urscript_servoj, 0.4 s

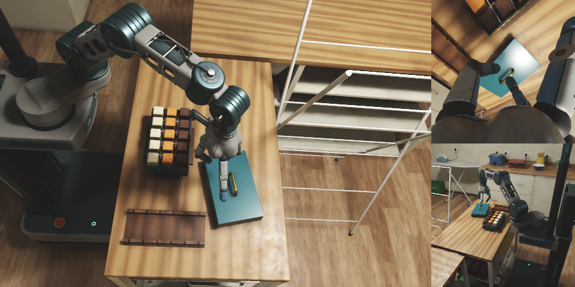R joints -42 76 40 65 1 75 -44, 578 -163 158, -1 0 -100, 99 14 -1, 23, tips 0 -21 158, 124 0 138, 0 21 158, -124 0 138. Torso joints 594. Base. Camera 492 -594 1011, 9 49 -87, 100 0 10
servoj([-0.7257, 1.3264, 0.7031, 1.1415, 0.0188, 1.3087, -0.7595])
rq_move(218)
set_thumb([0.000, -0.021, 0.158])
set_index([0.124, 0.000, 0.138])
set_middle([0.000, 0.021, 0.158])
set_ring([-0.124, 0.000, 0.138])
set_torso([0.594])
set_base([0.000, 0.000, 0.0000])

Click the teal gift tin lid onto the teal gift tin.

servoj([-0.5442, 1.1171, 0.9140, 0.9229, -0.0031, 1.3044, -0.7734])
set_index([0.123, 0.000, 0.138])
set_torso([0.595])
